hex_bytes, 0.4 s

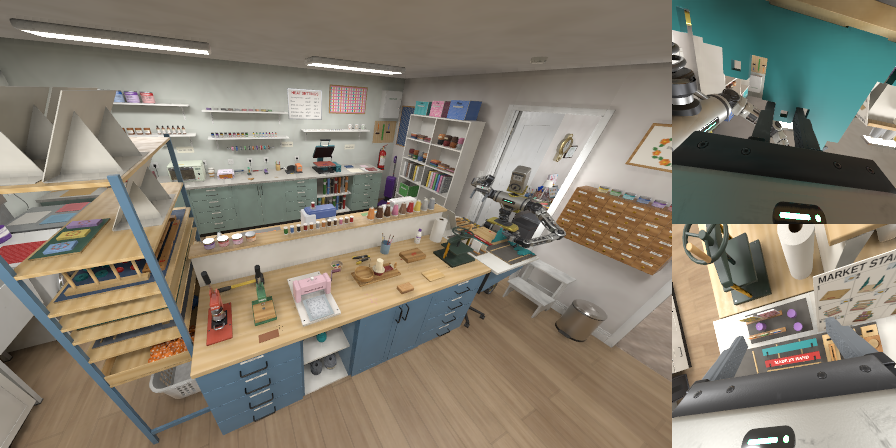R 1363 768 1946, -42 87 -27, -37 11 92, 110. L 1701 1078 1870, -40 0 92, -92 0 -40, 26. Base. Camera 1199, 2 49 87, 100 -5 0

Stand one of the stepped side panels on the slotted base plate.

80080080080080080000080B7FE8068027F77F8A15800800800
